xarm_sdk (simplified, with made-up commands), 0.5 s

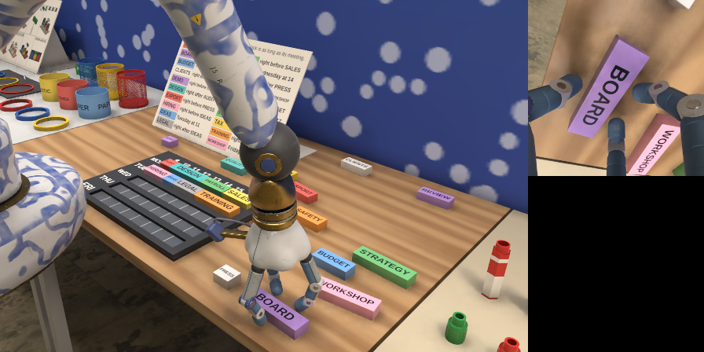R 338 -348 25, 12 0 -99, 99 -4 12, 48, tips 0 -44 147, 22 13 147, -23 14 147. Base. Camera -108 -722 514, 66 61 -44, 68 -73 1
arm.set_servo_cartesian([337.7, -347.5, 24.6, 172.9, -0.2, 87.7])
arm.set_gripper_position(288)
arm.move_thumb(0.0, -43.6, 146.9)
arm.move_index(22.5, 13.1, 146.6)
arm.move_middle(-22.7, 13.7, 147.0)
base.move(0.0, 0.0, 0.0)

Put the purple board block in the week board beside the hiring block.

arm.set_servo_cartesian([337.7, -348.0, 23.1, 172.9, -0.1, 87.6])
arm.set_gripper_position(225)
arm.move_thumb(0.0, -36.1, 146.9)
arm.move_index(19.5, 11.1, 146.6)
arm.move_middle(-18.7, 10.7, 147.0)
